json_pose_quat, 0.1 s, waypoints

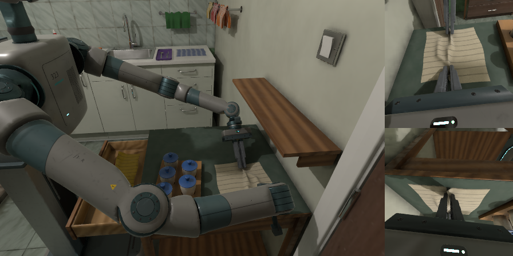R 766 -208 778, 7 62 -78, -99 12 0, 10. L 770 -28 778, 8 -69 -72, -99 -11 0, 9. Base. Camera 509 -711 1437, 5 84 -54, 100 -7 -2
{"right": {"position": [0.766, -0.208, 0.778], "rotation": [0.245, -0.627, 0.706, 0.220], "gripper": 0.010}, "left": {"position": [0.770, -0.028, 0.778], "rotation": [0.251, 0.688, -0.620, 0.282], "gripper": 0.009}, "base": [0.000, 0.000, 0.000]}

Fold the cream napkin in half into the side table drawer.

{"right": {"position": [0.766, -0.208, 0.774], "rotation": [0.245, -0.629, 0.706, 0.214]}, "left": {"position": [0.770, -0.028, 0.776], "rotation": [0.247, 0.690, -0.621, 0.277]}, "base": [0.001, 0.000, 0.000]}
